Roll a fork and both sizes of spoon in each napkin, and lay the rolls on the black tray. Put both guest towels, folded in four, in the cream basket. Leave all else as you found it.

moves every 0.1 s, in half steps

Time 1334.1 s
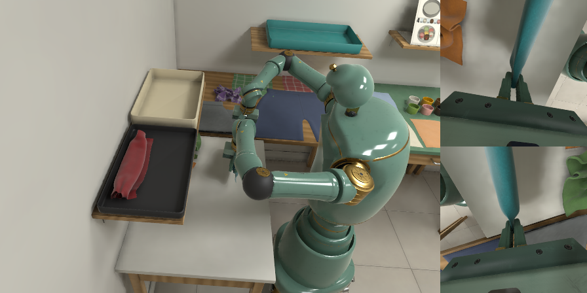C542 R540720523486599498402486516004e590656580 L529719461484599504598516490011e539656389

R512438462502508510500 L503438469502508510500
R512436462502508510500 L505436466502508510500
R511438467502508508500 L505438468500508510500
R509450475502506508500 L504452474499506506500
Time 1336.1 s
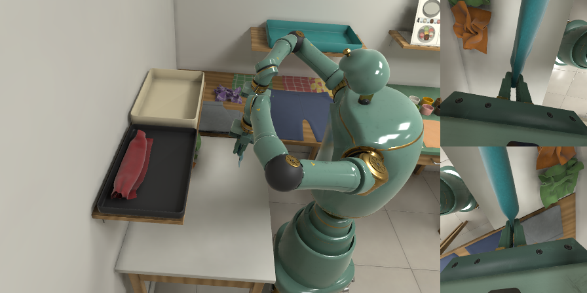C542 R543685513476597502406476523004e593630573 L530684451474596507595526482011e550630378

R502460500e509460496 L502460500e510460500
R502454500e511454493 L500454500e511454502
R502456500e511454495 L501454498e510456500
R502456500e509456496 L502456500e510458500
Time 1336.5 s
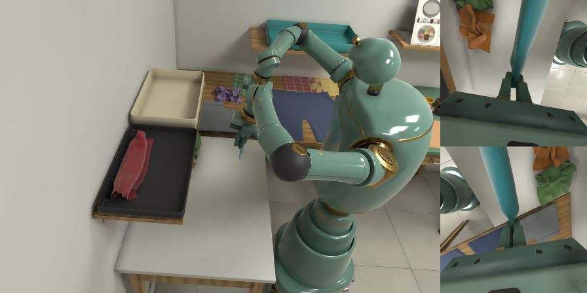C542 R543676513476597502406476523004e595620571 L530675451475596507595526482011e552621378

R500454500e509454496 L500456500e510456500
R500452500e509454494 L500454500e509456502
R502454500e509454496 L502452500e510456500
R502458500e507458496 L502456500e508460500
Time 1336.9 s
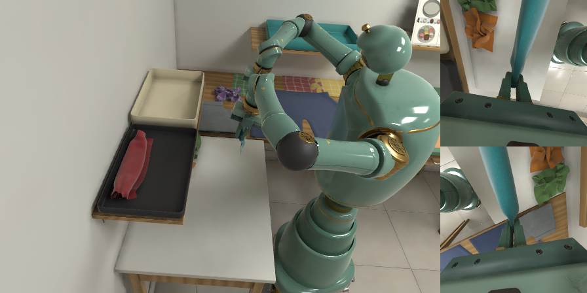C542 R543668513476597502406476523004e597611570 L530667451475596507595526482011e554612378

R500458500e507458496 L500458500e508458500
R500456500e507458496 L500458500e508458500
R502458500e507460496 L500460500e506462501
R502462500e505462497 L502462500e506464501
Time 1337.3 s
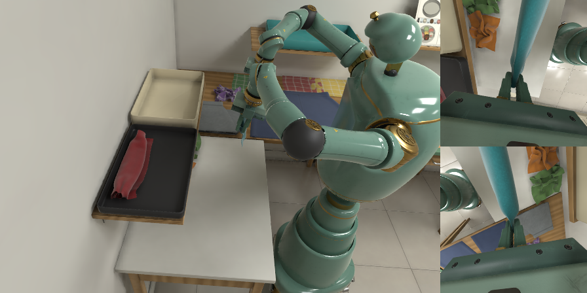C542 R543658513476597502406476523004e598602569 L530657452475596507595526482011e555604379

R500464500e505462497 L502462500e506464501
R500462500e505462497 L500462498e506464501
R500464500e504466499 L500466498e504468501
R500460500e503462497 L500460500e504462501
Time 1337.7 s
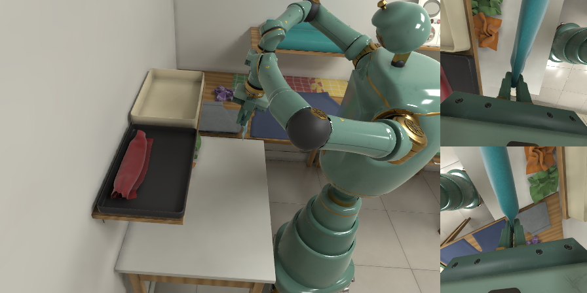C542 R543650513476597502406476523004e599594568 L529650451475596507595526482011e557596379

R500456500e505456497 L500456500e504458501
R502458500e505456497 L502458500e504460501
R502464500e503462497 L502464500e502464501
R500472500e502466500 L500472500e502470501
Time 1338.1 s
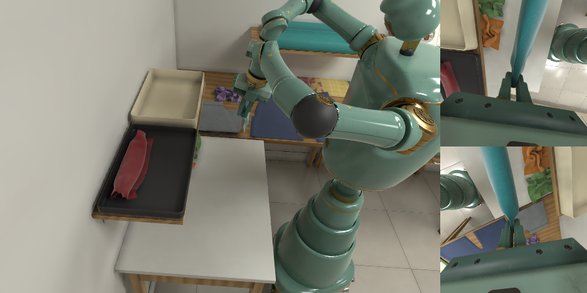C542 R543642513476597502406476523004e600585568 L529641451474596507595526482011e557588379

R500482500e502478500 L500482500e500480500
Re500492500
hold
hold
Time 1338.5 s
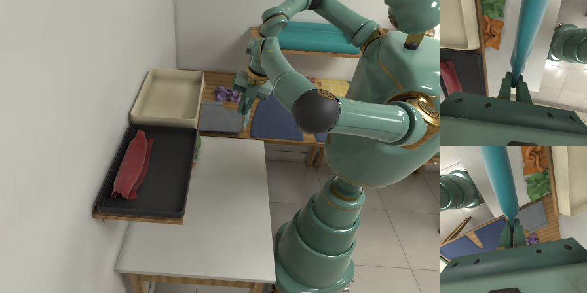C542 R543640513476597502406476523004e600583567 L529639452475596507595526482011e557585379

hold
hold
L502496500500500498500
hold
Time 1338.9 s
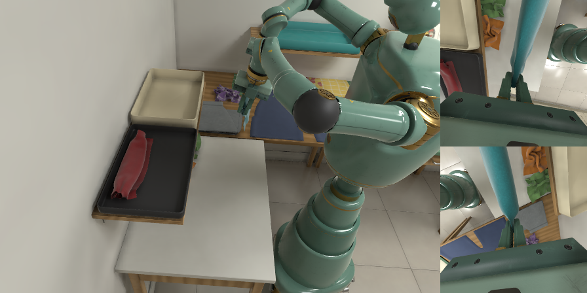C542 R543640513476597502406476523004e600583567 L529639451475597507595526482011e557585379

L500498500500500500500
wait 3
L502498500
hold
hold
B500501500
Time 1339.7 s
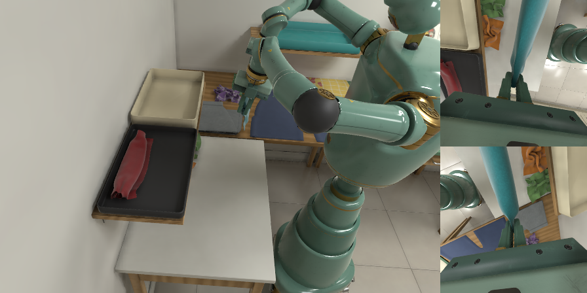C542 R543640513476597502406476523004e600583567 L529639452475597507595526482011e557585379

B501501501
B501502501
R500498500500500498500
B501502501
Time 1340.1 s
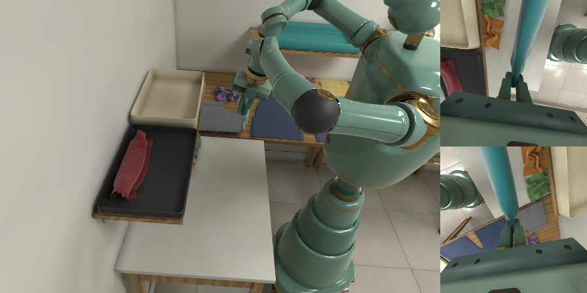C542 R542640512476597502406476523004e599583567 L529639451475597507595526482011e557585379

B502503501
B502503501
B501503502
B501503502
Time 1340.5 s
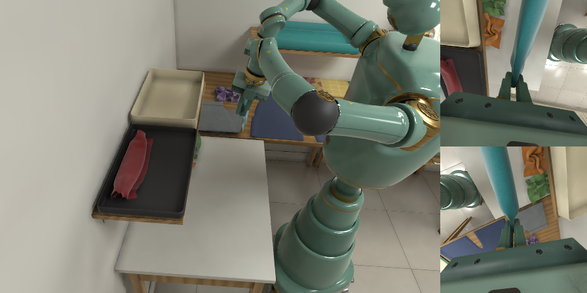C542 R541640511477597502405477522004e598582565 L528639449475597507595526483011e557585377

B502504502
B502504502
B502504502
B502504502
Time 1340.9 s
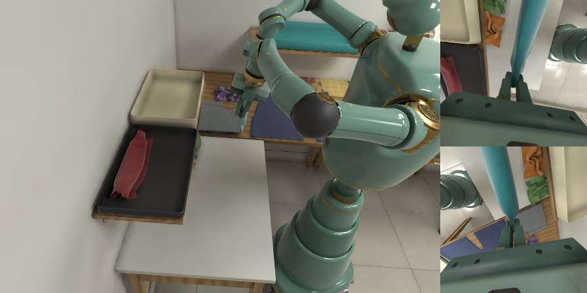C542 R539640509477597502405477522004e596582564 L527639447475597507595526483011e556585375

B503505502
B503505502
B502505502
B502504502
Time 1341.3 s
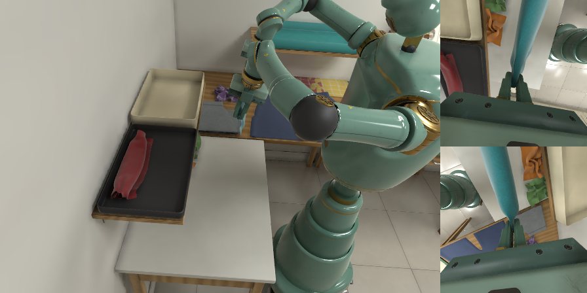C542 R538640507476597501405477521004e594582562 L526639445475597507595526484011e555585373

B503504502
B503505502
B502505502
B502505502
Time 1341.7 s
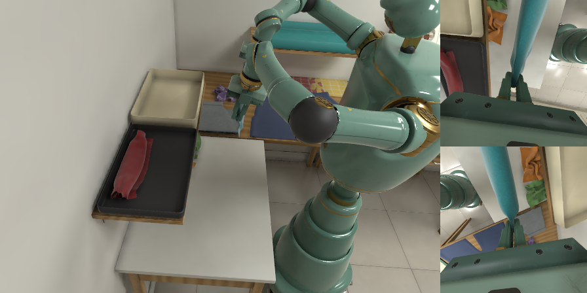C542 R536640505476597501405477521004e592582560 L524639443475597506595526484011e554585371

B503505502
R502498502 B503505502
B502505503
B502505503
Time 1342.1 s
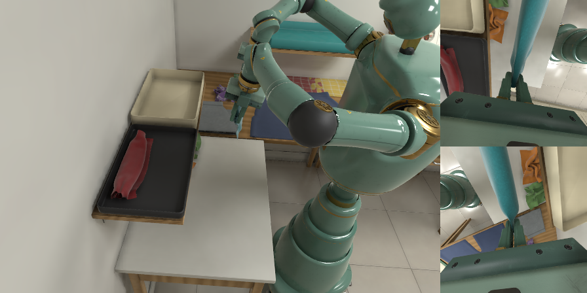C542 R534640502477597501405477520004e590582557 L523639440475597506596526485011e553585368

B502505502
B502504502
B502504502
B503504502
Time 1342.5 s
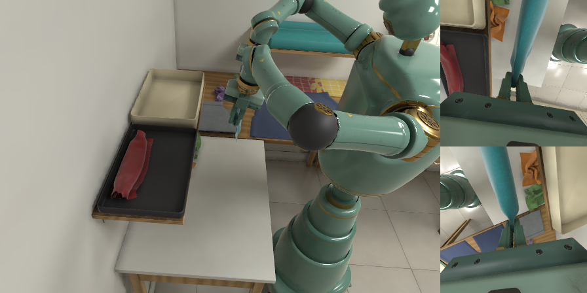C542 R533640499476597501405477519004e588582555 L522639437475597506596526486011e552585366

B502504501
B502504501
B502504502
B502503502
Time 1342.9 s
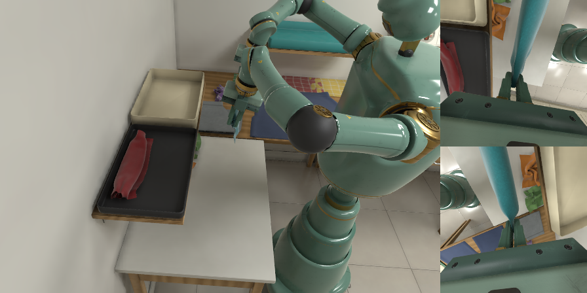C542 R531640497476597501405477519004e586582554 L520639435475597506596526486011e552585364

B501502501
B501502501
B501502501
B501502501
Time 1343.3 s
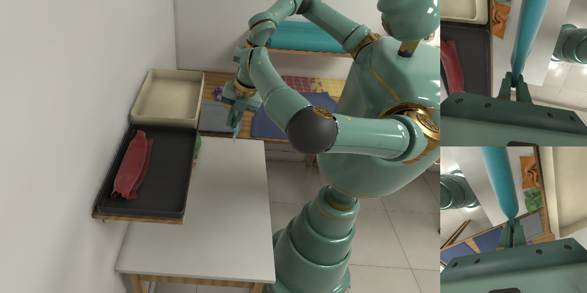C542 R530640496476597501405477519004e585582553 L520639434475597506596526487011e551585363

B501502501
hold
hold
B500501500
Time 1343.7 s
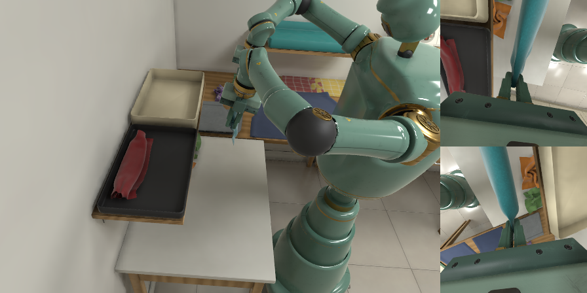C542 R530640495477597501404477518004e585582552 L519639433475597506596526487011e551585362

hold
hold
hold
B501501501
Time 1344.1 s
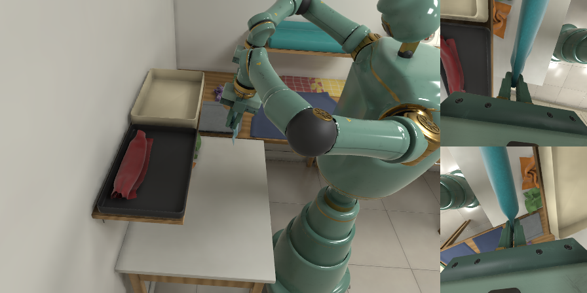C542 R530640495476597501404477518004e585582552 L519639433475597506596526487011e551585362

hold
B501502501
hold
B501502501
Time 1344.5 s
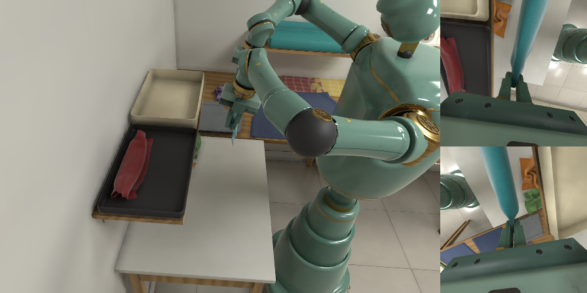C542 R529640494476597501404477518004e584582551 L519639432475597506596526487011e551585361

B501503501
B502503501
B502503501
B502503502
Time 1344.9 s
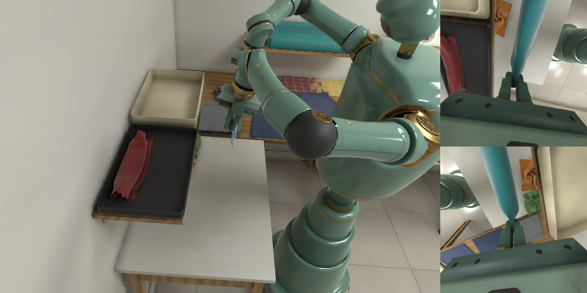C542 R528640493476597501404477518004e582582550 L518639430475597506596526487011e550585360

B502504502
B502504502
B502504502
B502504502
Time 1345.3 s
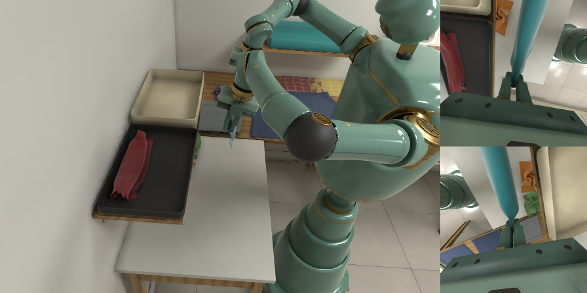C542 R527640491476597500404477517004e581582548 L517639428475597506596526488011e550585358

B502505502
B502505502
B502504502
B503504502
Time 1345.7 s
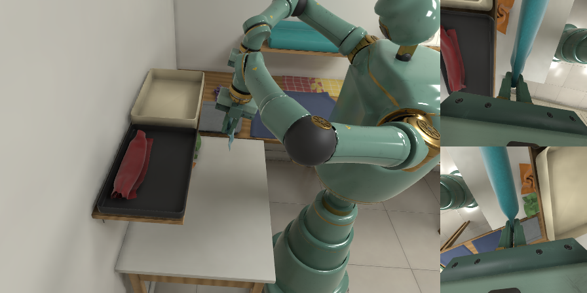C542 R525640488476597500404477517004e579582546 L516639425475597505596526488011e549585356

B503505502
B502505502
B502505502
B503505502
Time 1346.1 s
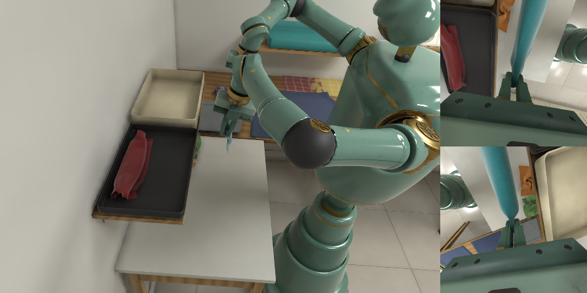C542 R524640486477597500404477516004e577582544 L515639423475597505596526489011e548585353

B503505503
B502505503
B502505502
B503505502
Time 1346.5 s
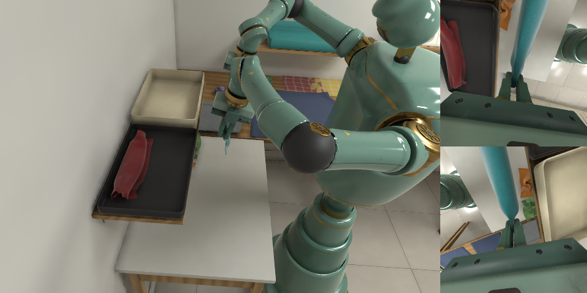C542 R522640483477597500404477515004e575582541 L513639420475597505596526490011e547585351

B503505502
B502504502
B502504502
B502504502
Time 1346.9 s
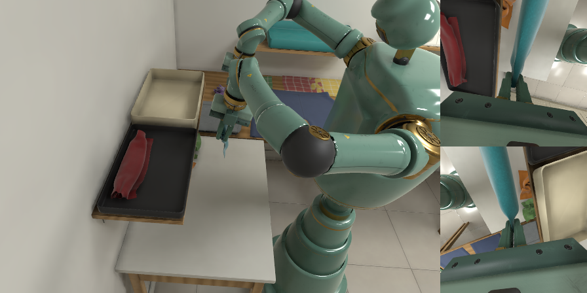C542 R520640481477597500404477515004e573582539 L512639418475597505596526490011e546585348

B502504502
B502504502
B502504501
B501503501
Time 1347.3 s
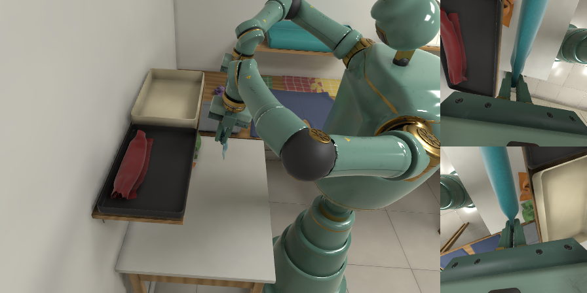C542 R519640478476597500404477514004e571582537 L511639416475597505596526491011e546585346

B501503501
B501502501
B501502501
B501502501
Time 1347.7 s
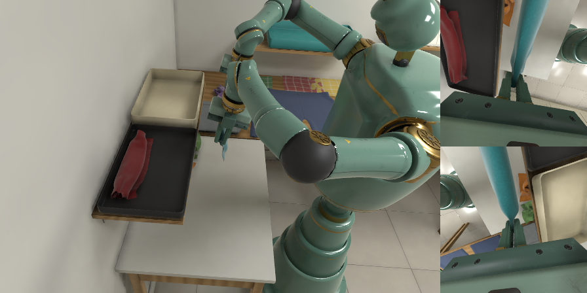C542 R518640477476597500404477514004e570582536 L511639414475597505596526491011e546585345

hold
B501501501
hold
hold
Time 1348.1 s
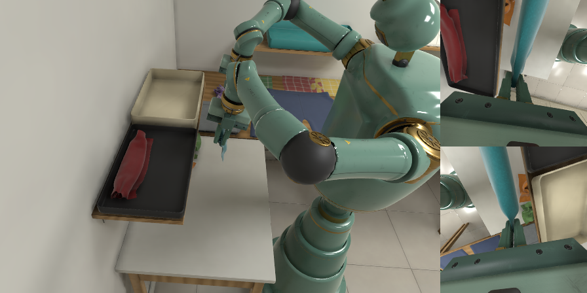C542 R518640476476597500404477514004e570582536 L510639414475597505596526491011e545585344

hold
B500501500
hold
hold
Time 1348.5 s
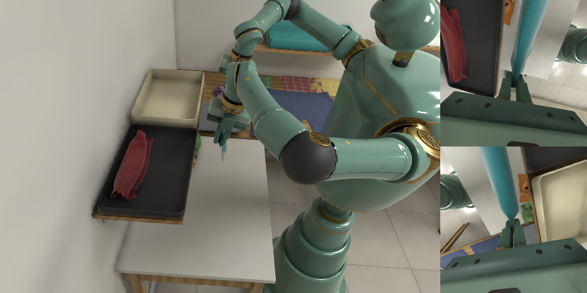C542 R518640476476597500404477514004e570582535 L510639413475597505596526491011e545585344

B501501501
B501502501
B501502501
B501502501
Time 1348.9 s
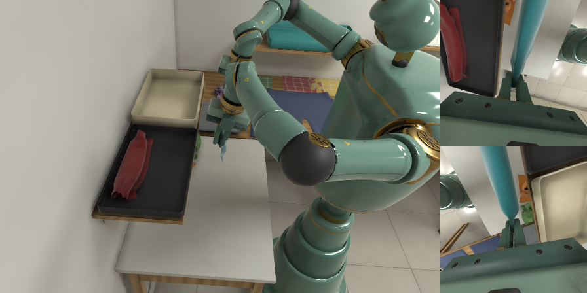C542 R517640475476597500404477514004e569582535 L510639412475597505596526492011e545585343

B502503501
B502503501
B501503501
B501503502
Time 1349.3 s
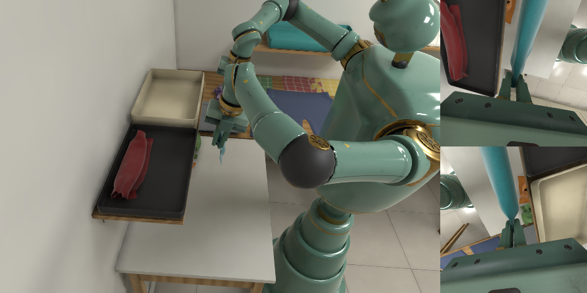C542 R516640474477597500404477513004e568582533 L509639411475597504596526492011e545585342

B502504502
B502504502
B502504502
B502504502
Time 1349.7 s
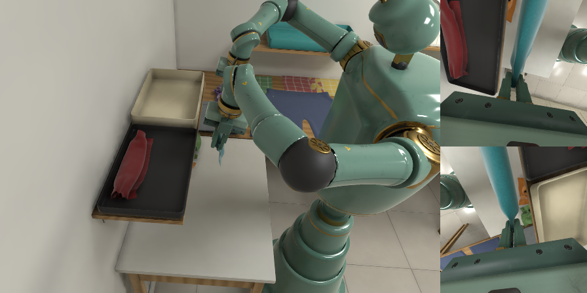C542 R515640472476597499404477513004e566582531 L508639409475597504596526492011e544585340

B503505502
B503505502
B502505502
B502505502
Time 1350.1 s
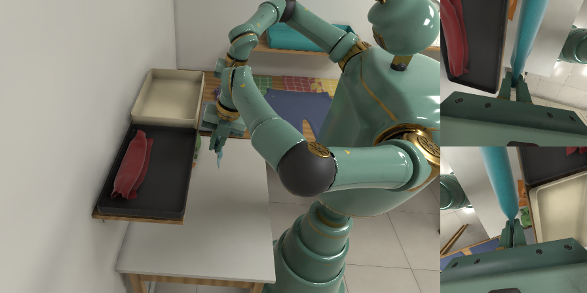C542 R513640469477597499403477512004e564582529 L507639406475597504596526493011e543585338

B503505502
B503504502
B502505502
B502505503
